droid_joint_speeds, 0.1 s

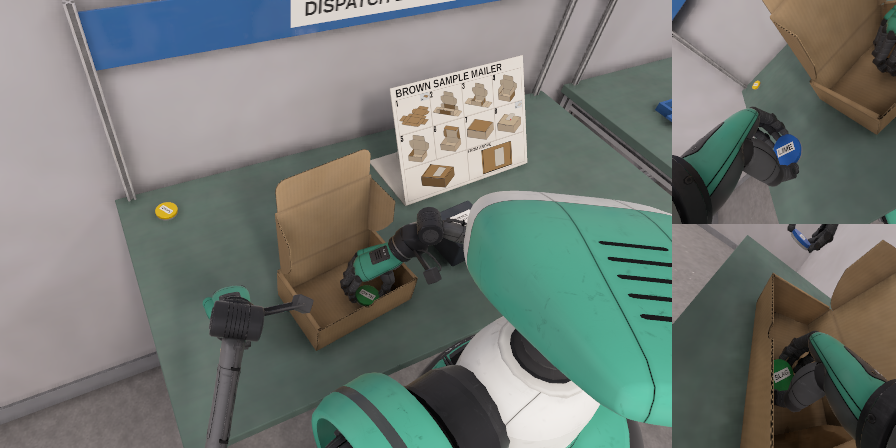R joints 24 46 -41 116 63 -62 -21, 389 -86 904, 0 2 -100, 40 92 2, 47, tips 15 14 124, 21 76 126, 4 75 125, -12 69 122, -28 71 109. L joints 6 41 -7 137 37 -89 21, 395 203 1008, -1 1 -100, -97 26 1, 46, tips 15 -17 124, 21 -78 125, 4 -78 125, -13 -70 122, -28 -73 109. Torso joints 340. Base. Camera -67 371 1834, 53 -41 -74, -55 -83 7

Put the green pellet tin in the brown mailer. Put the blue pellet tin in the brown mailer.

[-0.04, 0.00, -0.02, -0.05, -0.02, 0.06, -0.06, 0.67, 0.000, 0.000, 0.000, 0.000, 0.000, 0.000, 0.000, 0.000, 0.000, 0.000, 0.000, 0.000, 0.000, 0.000, 0.000, 0.00, 0.00, -0.01, 0.04, -0.02, -0.02, 0.03, 0.68, 0.000, 0.000, 0.000, 0.000, 0.000, 0.000, 0.000, 0.000, 0.000, 0.000, 0.000, 0.000, 0.000, 0.000, 0.000, 0.000, 0.000, 0.000, 0.00]
